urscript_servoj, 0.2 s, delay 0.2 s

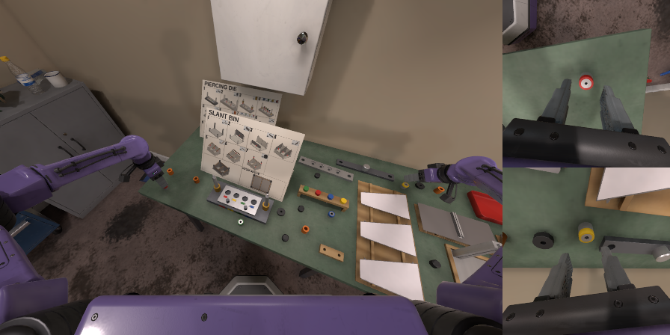R joints 101 68 37 44 -19 -49 -32, 539 -704 65, 47 -2 -88, 4 100 0, 44. L joints 101 61 57 87 -60 -79 3, 529 392 60, 0 0 -100, 67 74 0, 44. Torso joints 782. Base. Head 0 52. Camera 125 0 672, 62 0 -79, 0 -100 0
servoj([1.7561, 1.1813, 0.6378, 0.7741, -0.3297, -0.8584, -0.5527]) # right
rq_move(136) # right
servoj([1.7686, 1.0671, 0.9938, 1.5239, -1.0541, -1.3823, 0.0587]) # left
rq_move(136) # left
set_torso([0.782])
set_base([0.000, 0.000, 0.0000])
set_head([0.0012, 0.9063])

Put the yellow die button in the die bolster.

servoj([1.6983, 1.1727, 0.6546, 0.7696, -0.2997, -0.8217, -0.5882]) # right
servoj([1.7694, 1.0670, 0.9934, 1.5256, -1.0565, -1.3813, 0.0621]) # left
